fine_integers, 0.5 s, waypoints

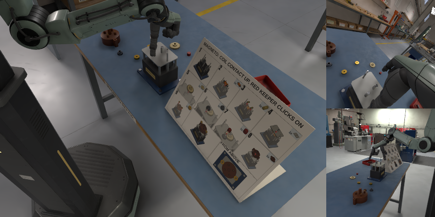R 316 -397 178, 5 7 -100, 95 -33 2, 82, tips 20 -13 147, 20 123 149, 8 53 90, -13 48 79. Base. Camera -461 -545 738, 63 12 -77, 17 -99 -2
31558,-39703,17763,-25321,-18070,-1207,8189,1959,-1309,14739,1974,12317,14902,834,5262,8957,-1348,4839,7942,0,0,0

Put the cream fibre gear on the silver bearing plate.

39202,-40587,18497,-25607,-17809,-977,5748,1982,587,14865,1993,10946,14964,832,5268,8954,-1345,4838,7888,-5,3,1
